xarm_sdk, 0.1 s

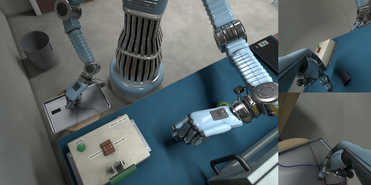R 545 -238 472, -1 -2 -100, 87 -50 0, 8, tips 17 66 127, 16 112 127, 7 70 82, -9 62 70, -21 61 60. L 689 301 850, 33 9 -94, -29 96 -2, 23, tips 17 -56 128, 16 -122 128, 6 -69 82, -9 -63 72, -21 -61 63. Camera 880 139 1393, -49 -5 -87, -25 97 8
right.set_servo_cartesian([544.6, -238.3, 471.5, 179.9, 1.1, 60.2])
right.set_gripper_position(63)
right.move_thumb(16.9, 66.5, 126.8)
right.move_index(15.9, 111.9, 127.2)
right.move_middle(6.5, 70.2, 81.6)
right.move_ring(-9.5, 62.2, 70.2)
right.move_little(-20.8, 60.7, 60.4)
left.set_servo_cartesian([688.5, 301.0, 850.0, -179.0, 19.9, -162.6])
left.set_gripper_position(178)
left.move_thumb(16.7, -56.5, 127.6)
left.move_index(16.5, -122.2, 127.7)
left.move_middle(6.5, -69.1, 81.9)
left.move_ring(-9.2, -63.0, 71.9)
left.move_little(-20.5, -60.6, 62.7)

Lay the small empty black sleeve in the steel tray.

right.set_servo_cartesian([543.9, -238.9, 489.1, 179.9, 1.1, 60.2])
right.set_gripper_position(49)
right.move_thumb(15.8, 66.0, 125.8)
right.move_index(15.8, 111.6, 127.3)
right.move_middle(7.3, 68.3, 81.6)
right.move_ring(-9.5, 62.7, 71.2)
right.move_little(-20.0, 60.7, 61.5)
left.set_servo_cartesian([688.5, 301.0, 850.2, -179.0, 19.9, -162.6])
left.set_gripper_position(170)
left.move_thumb(16.8, -55.7, 127.5)
left.move_index(16.4, -122.6, 127.3)
left.move_middle(6.6, -68.5, 81.9)
left.move_ring(-9.3, -63.0, 71.9)
left.move_little(-19.9, -60.2, 61.9)
